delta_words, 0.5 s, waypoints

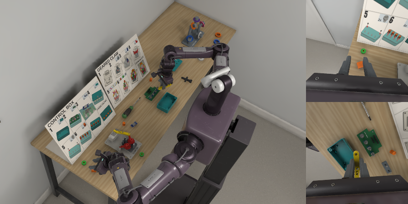R 264 1542 1305, 1 100 0, -52 0 85, 13. L -110 1555 748, -62 74 24, 36 0 93, 32. Base. Camera 1674, 10 79 60, 99 -13 0

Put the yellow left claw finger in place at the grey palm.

R left 79 near 117 ccw 33 close 12 L right 0
